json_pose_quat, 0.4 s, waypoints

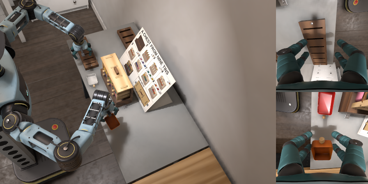R 463 -233 137, 13 5 -99, 98 14 14, 45, tips 19 -31 131, 19 31 131, -19 34 131, -19 -34 131. L 472 229 111, 8 13 -99, -99 10 -7, 71, tips 19 44 131, 19 -43 131, -19 -43 131, -19 43 131. Base. Camera 282 -779 1352, 27 43 -86, 91 -41 8
{"right": {"position": [0.463, -0.233, 0.137], "rotation": [0.034, 0.654, 0.753, 0.061], "gripper": 0.045, "thumb": [0.019, -0.031, 0.131], "index": [0.019, 0.031, 0.131], "middle": [-0.019, 0.034, 0.131], "ring": [-0.019, -0.034, 0.131]}, "left": {"position": [0.472, 0.229, 0.111], "rotation": [0.074, -0.671, 0.737, 0.021], "gripper": 0.071, "thumb": [0.019, 0.044, 0.131], "index": [0.019, -0.043, 0.131], "middle": [-0.019, -0.043, 0.131], "ring": [-0.019, 0.043, 0.131]}, "base": [0.000, 0.000, 0.000]}

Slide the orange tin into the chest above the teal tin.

{"right": {"position": [0.443, -0.180, 0.157], "rotation": [0.064, 0.404, 0.912, 0.045], "middle": [-0.019, -0.002, 0.119], "ring": [-0.019, 0.003, 0.119]}, "left": {"rotation": [0.074, -0.669, 0.739, 0.020], "middle": [-0.019, -0.044, 0.131]}}
